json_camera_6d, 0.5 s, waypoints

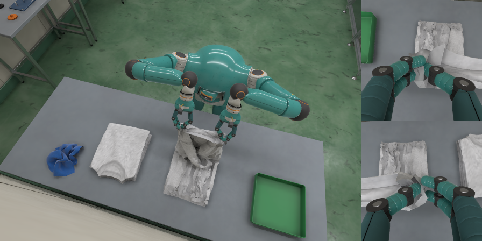R 1 24 975, -15 83 54, -96 -25 13, 0, tips 0 -8 144, 12 7 146, -12 7 146. L 201 79 946, -15 83 53, -96 -25 13, 0, tips 0 7 144, 12 -3 145, -12 -7 147. Base. Camera 1218, 1 -47 -88
{"right": {"position": [0.001, 0.024, 0.975], "rotation": [-0.241, 0.495, -0.835, -0.959, -0.252, 0.127], "gripper": 0.000, "thumb": [0.000, -0.008, 0.144], "index": [0.012, 0.007, 0.146], "middle": [-0.012, 0.007, 0.146]}, "left": {"position": [0.201, 0.079, 0.946], "rotation": [-0.244, 0.490, -0.837, -0.958, -0.255, 0.130], "gripper": 0.000, "thumb": [0.000, 0.007, 0.144], "index": [0.012, -0.003, 0.145], "middle": [-0.012, -0.007, 0.147]}, "base": [0.000, 0.000, 0.000]}

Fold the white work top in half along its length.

{"right": {"position": [0.022, -0.029, 1.018], "rotation": [-0.242, 0.499, -0.832, -0.959, -0.253, 0.127], "gripper": 0.000, "thumb": [0.000, -0.002, 0.141], "index": [0.012, 0.002, 0.144], "middle": [-0.012, 0.002, 0.144]}, "left": {"position": [0.222, 0.027, 0.990], "rotation": [-0.245, 0.495, -0.834, -0.958, -0.254, 0.131], "gripper": 0.000, "thumb": [0.000, -0.009, 0.135], "index": [0.012, 0.008, 0.140], "middle": [-0.012, 0.009, 0.140]}, "base": [0.000, 0.000, 0.000]}
